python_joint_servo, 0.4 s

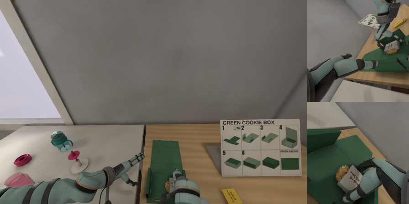R joints 22 15 -41 117 29 -111 83, 412 -57 783, 0 0 -100, 100 4 0, 76, tips 12 -5 104, 18 84 105, 3 83 105. L joints 30 70 -53 135 19 -44 71, 410 153 856, 30 -22 -93, -75 55 -37, 81, tips 68 -26 87, 22 -120 81, 4 -129 86. Torso joints 231. Base. Camera 161 12 1382, 87 11 -49, 12 -99 -2
right.servo_j([0.381, 0.259, -0.716, 2.046, 0.508, -1.937, 1.440])
right.gripper.move(0.076)
right.move_thumb(0.012, -0.005, 0.104)
right.move_index(0.018, 0.084, 0.105)
right.move_middle(0.003, 0.083, 0.105)
left.servo_j([0.523, 1.230, -0.923, 2.356, 0.331, -0.768, 1.232])
left.gripper.move(0.081)
left.move_thumb(0.068, -0.026, 0.087)
left.move_index(0.022, -0.120, 0.081)
left.move_middle(0.004, -0.129, 0.086)
torso.move(0.231)
base.move(0.000, 0.000, 0.000)

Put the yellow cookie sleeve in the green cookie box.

right.servo_j([0.381, 0.219, -0.682, 2.089, 0.542, -2.028, 1.435])
right.move_thumb(0.013, -0.006, 0.104)
right.move_index(0.018, 0.083, 0.105)
left.move_index(0.022, -0.120, 0.082)
left.move_middle(0.004, -0.128, 0.086)
